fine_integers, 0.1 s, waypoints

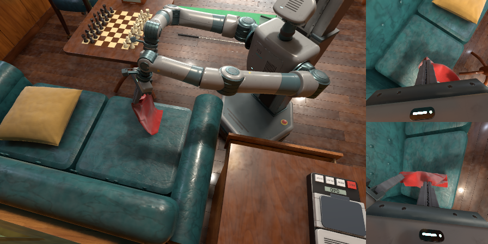R 707 -271 775, 44 19 -88, -63 -63 -46, 2. L 804 -185 771, 40 -14 -91, -8 -99 11, 2. Camera 885 471 1604, -22 -44 -87, -85 52 -5
70737,-27121,77524,-24999,11059,-4795,216,80399,-18510,77116,29478,-815,6220,177

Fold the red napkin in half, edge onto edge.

69891,-26584,79524,-25017,11131,-4687,0,79552,-17972,80116,29356,-842,6392,0
